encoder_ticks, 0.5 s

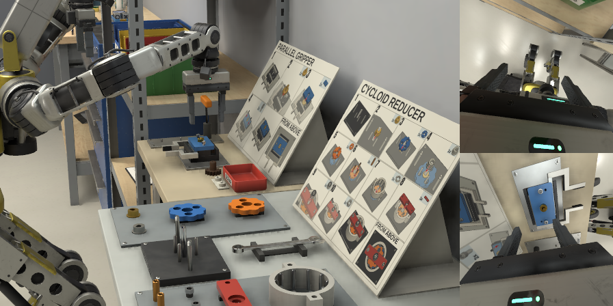R joints 130 52 -116 85 -67 99 -53, 464 -321 100, 0 0 -100, -99 14 0, 64. L joints 128 33 -68 107 138 -115 92, 255 114 224, 0 0 -100, 0 -100 0, 110. Torso joints 239. Base. Camera -194 -2085 584, 36 89 -29, 92 -38 -1
3532,2636,728,3012,1290,3172,1448,64,3499,2422,1276,3269,3614,737,3098,110,239,0,0,2048

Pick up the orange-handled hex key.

3487,2519,759,2936,1317,3148,1493,64,3499,2422,1276,3270,3614,738,3099,110,239,0,0,2048
